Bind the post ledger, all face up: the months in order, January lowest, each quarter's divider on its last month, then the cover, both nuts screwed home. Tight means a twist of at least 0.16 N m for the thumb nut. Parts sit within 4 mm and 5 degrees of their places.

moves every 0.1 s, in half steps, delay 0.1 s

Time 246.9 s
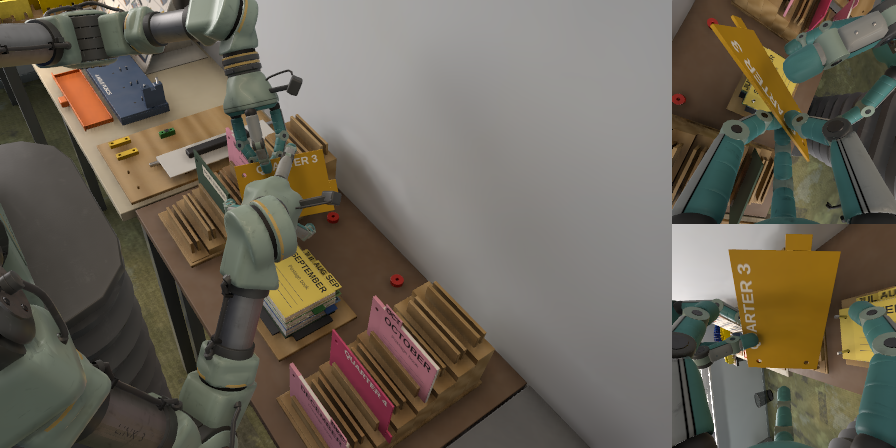C547 R485656410500554584474581448138t500423647i566538646m433538647e466673314 L480653425526582449501447415000t500508646i505496646m495496646e398624468

R493520537495502502500
R497518534
R496514527e486500524
R499510515
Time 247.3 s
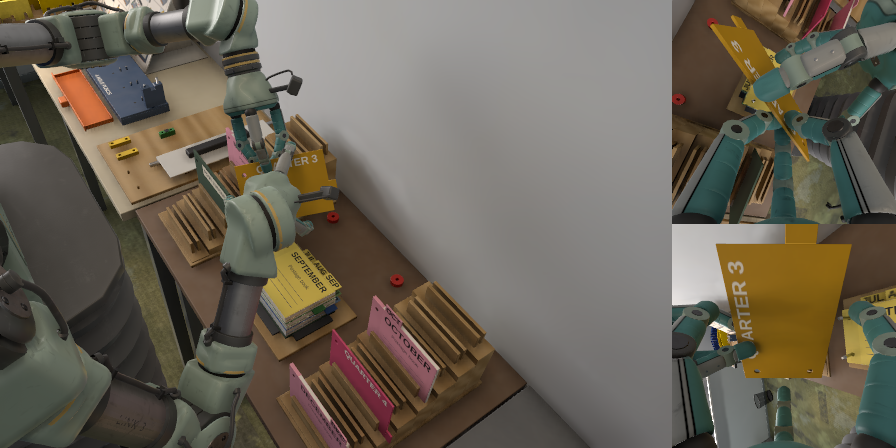C547 R484659416500556583473580446138t500423647i566538646m433538647e464673318 L480653425526582449501447415000t500508646i505496646m495496646e398624468

hold
R500500500
hold
hold
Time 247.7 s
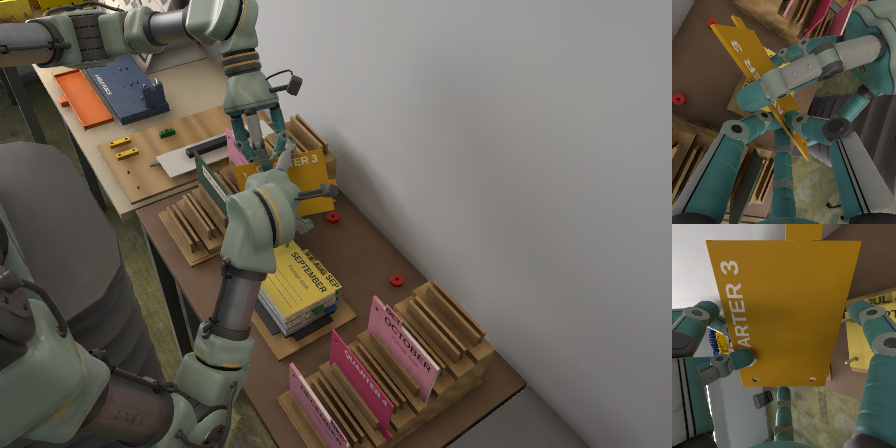C547 R484661418500557582473579446138t500423647i566538646m433538647e463673320 L480653425526582449501447415000t500508646i505496646m495496646e398624468

hold
Rt500503500i495497501m503498500
Rt500506501i492496502
Rt500506501i492496502m503498500
Rt500506501i494496501m503498500
Rt500505501i495497500m504498500
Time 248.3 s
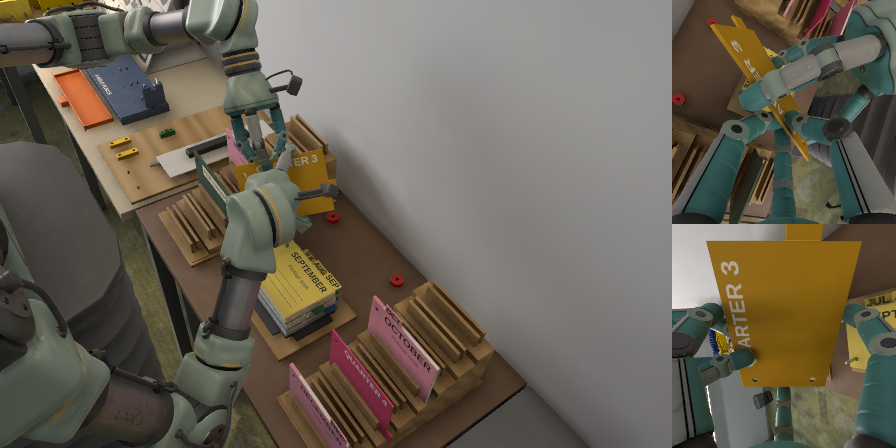C547 R484661418500557582473579446127t500428647i560535648m436536647e463673320 L480653425526582449501447415000t500508646i505496646m495496646e398624468

Rt500505500
Ri496497500
Ri495495500
Rt500504500
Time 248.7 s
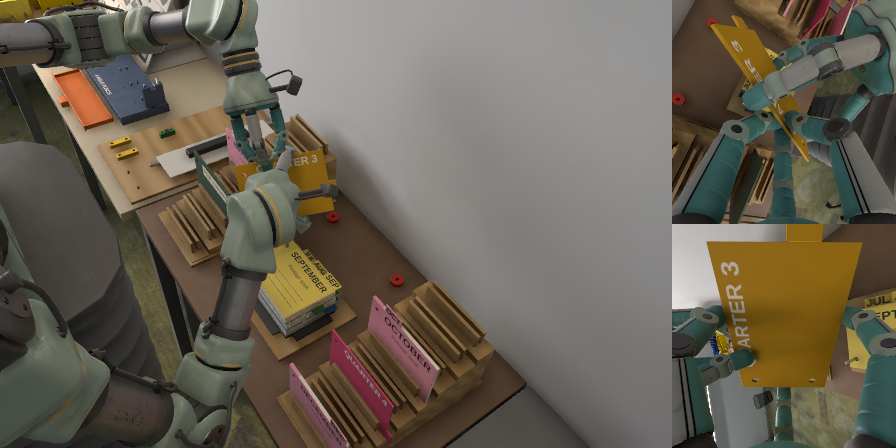C547 R484661418500557582473579446120t500432647i558534647m440534647e463673320 L480653425526582449501447415000t500508646i505496646m495496646e398624468

Rt500506500
Rt500507500
Rt500509501
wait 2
L499498497t500487493i484510489m516510489
R500500496 Lt500501500i499500500m501500500
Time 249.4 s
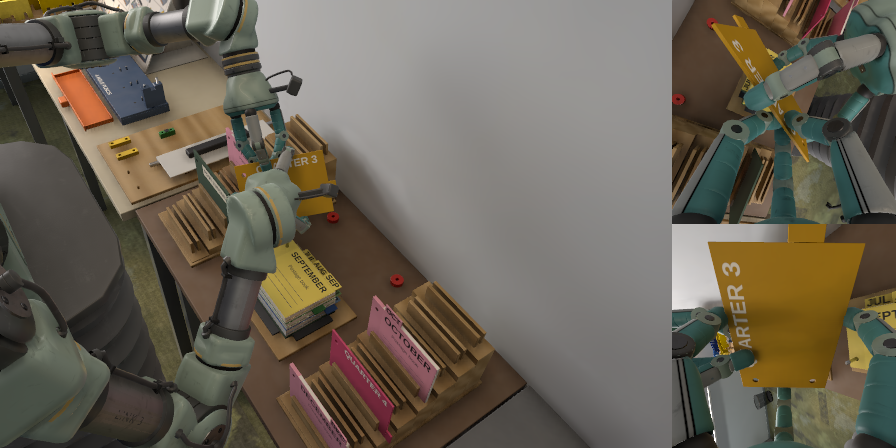C547 R484661418500557582473579446119t500434647i558535647m440535647e463673320 L480653425526582449501447415000t500508646i505496646m495496646e398625468

L500500496t500501500i501499500m499499500
R498502495 Lt500502500i502499500m498499500
R499502493 L501500494t500503499i503499499m497499499
R500504491 L500500496t500507499i507497499m493497499
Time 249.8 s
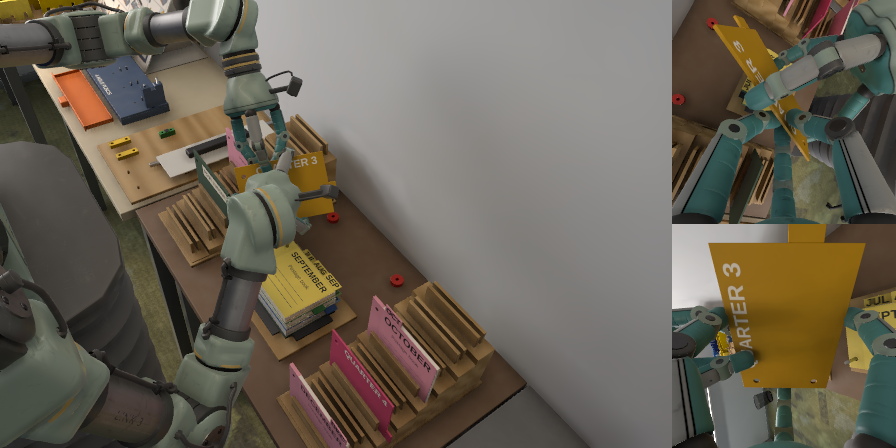C547 R484661418500557582473579446119t500435647i558535647m440535647e463673320 L480653425526582449501447415005t500512647i507494647m493494646e398625467

R504508487499502502500 L500500496t500511500i512495500m489495500
R507514481496508503500 L499498497t500508501i510496501
R510522471487518509500 L496488503
R512528466477530515500e483502512 L490476511t500501500
